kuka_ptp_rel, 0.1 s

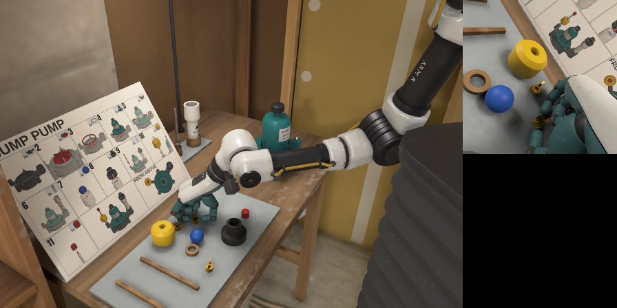R joints -1 18 88 9 -51 14, 439 -366 805, 0 0 -100, 98 -20 0, 13, tips 17 27 106, 17 67 108, 6 43 74, -10 40 66, -22 39 60. Torso joints 462. Base. Camera 496 305 1410, -18 -83 -52, -98 21 0

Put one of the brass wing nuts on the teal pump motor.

GRIP(7.9)
SET_thumb({thumb_x 0.0, thumb_y 4.4, thumb_z -0.6})
SET_index({index_x 0.7, index_y -4.5, index_z -0.1})
